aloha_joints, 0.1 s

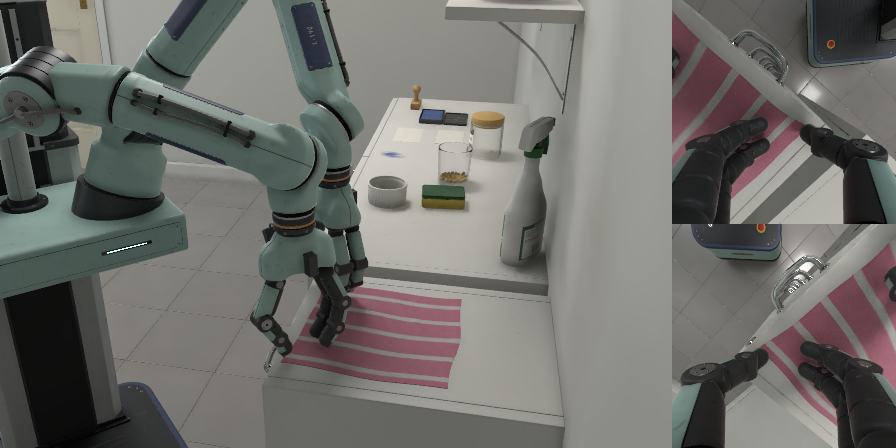R joints -41 77 1 46 -41 81 -62, 614 264 895, 6 2 -100, 3 100 2, 39, tips 0 -32 176, 15 30 178, -15 30 178. L joints 23 22 5 117 -47 46 -5, 481 402 893, 0 0 -100, -100 3 0, 40, tips 0 32 176, 15 -30 178, -15 -30 178. Torso joints 504. Camera 1382 -172 1501, -76 49 -43, 54 84 0
[0.408, 0.381, 0.094, 2.048, -0.812, 0.806, -0.092, 0.26, 0.000, 0.032, 0.176, 0.015, -0.030, 0.178, -0.015, -0.030, 0.178, -0.718, 1.345, 0.013, 0.799, -0.724, 1.414, -1.089, 0.26, 0.000, -0.032, 0.176, 0.015, 0.030, 0.178, -0.015, 0.030, 0.178, 0.504]

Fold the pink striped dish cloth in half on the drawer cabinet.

[0.414, 0.397, 0.088, 2.057, -0.813, 0.765, -0.074, 0.26, 0.000, 0.032, 0.176, 0.015, -0.030, 0.178, -0.015, -0.031, 0.178, -0.713, 1.353, 0.016, 0.813, -0.718, 1.384, -1.073, 0.26, 0.000, -0.032, 0.176, 0.015, 0.031, 0.178, -0.015, 0.031, 0.178, 0.504]
